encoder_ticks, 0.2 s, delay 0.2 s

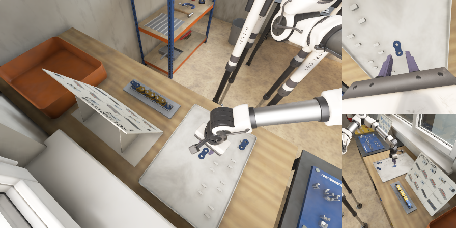R joints -48 108 114 115 82 61 -55, 680 -30 867, 0 -1 -100, -11 -99 1, 35. Torso joints 680. Base. Camera 928 -23 1473, -42 -30 -86, -58 81 0
1504,3278,3342,3356,2979,2741,1426,35,680,0,0,2048

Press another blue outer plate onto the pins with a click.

1506,3276,3350,3355,2988,2738,1417,35,680,0,0,2048
